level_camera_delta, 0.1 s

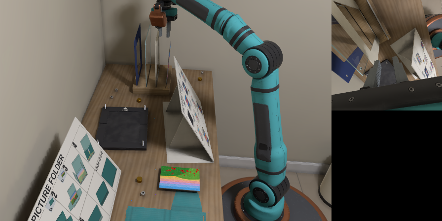R 21 673 1447, 4 99 -11, 94 -8 -34, 27. Base. Camera 1001, 3 61 79, 100 -4 0

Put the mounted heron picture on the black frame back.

R526518552508479504503 B500500500
